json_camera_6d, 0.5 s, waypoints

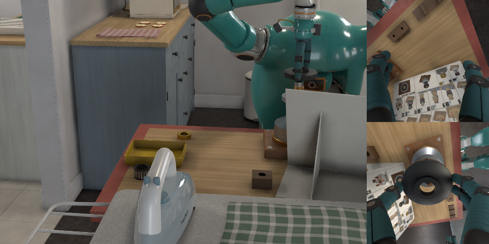R 328 -146 1425, 0 94 35, 32 -33 89, 84, tips 0 -52 145, 12 48 146, -12 49 146. L 631 -107 1375, 0 94 35, 70 25 -67, 126, tips 0 75 145, 12 -74 147, -12 -74 147. Camera 610, 0 -94 -35
{"right": {"position": [0.328, -0.146, 1.425], "rotation": [-0.947, -0.109, 0.303, 0.322, -0.334, 0.886], "gripper": 0.084, "thumb": [0.000, -0.052, 0.145], "index": [0.012, 0.048, 0.146], "middle": [-0.012, 0.049, 0.146]}, "left": {"position": [0.631, -0.107, 1.375], "rotation": [0.718, -0.245, 0.651, 0.696, 0.251, -0.673], "gripper": 0.126, "thumb": [0.000, 0.075, 0.145], "index": [0.012, -0.074, 0.147], "middle": [-0.012, -0.074, 0.147]}}

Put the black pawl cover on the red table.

{"right": {"position": [0.242, -0.149, 1.448], "rotation": [-0.946, -0.110, 0.303, 0.323, -0.334, 0.885], "gripper": 0.069, "thumb": [0.000, -0.034, 0.145], "index": [0.012, 0.034, 0.146], "middle": [-0.012, 0.035, 0.146]}, "left": {"position": [0.631, -0.107, 1.375], "rotation": [0.718, -0.245, 0.651, 0.696, 0.251, -0.673], "gripper": 0.126, "thumb": [0.000, 0.075, 0.145], "index": [0.012, -0.074, 0.147], "middle": [-0.012, -0.074, 0.147]}}
